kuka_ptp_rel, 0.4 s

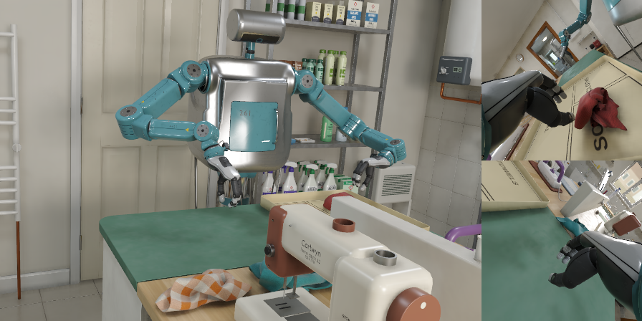R joints 35 56 -47 115 40 -61 34, 464 -249 957, 0 0 -100, 96 29 0, 36, tips 15 21 124, 21 72 126, 4 72 126. L joints 12 54 -13 85 -60 72 94, 404 307 963, 10 -46 -88, -24 85 -47, 34, tips 15 -22 125, 21 -71 125, 4 -72 125. Torso joints 403. Base. Camera 1827 -894 1417, -87 44 -21, 43 90 7

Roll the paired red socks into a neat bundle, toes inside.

R: GRIP(35.4)
L: PTP_REL {A1 2.33, A2 -3.60, A3 -1.24, A4 -8.08, A5 2.21, A6 7.07, A7 -8.80}
L: GRIP(34.3)
